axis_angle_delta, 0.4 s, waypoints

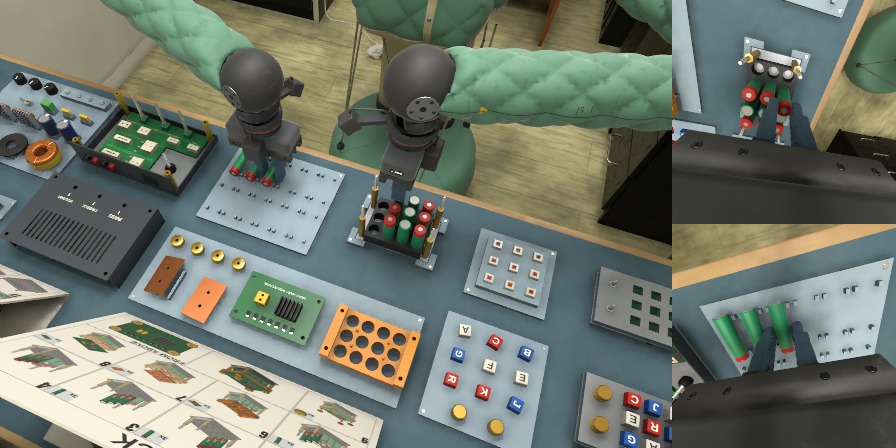R 697 -89 16, 0 1 -100, 0 100 1, 23. L 700 145 90, 1 0 -100, -100 -1 -1, 17. Base. Camera 1134 222 698, -47 -21 -86, -38 93 -1

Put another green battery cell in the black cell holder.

right position: 0.0 0.0 0.0
left position: -0.1 0.1 -0.3; rotation: 0.95 -0.31 0.06 0.1; gripper: 0.0
base: 0.0 0.0 0.0
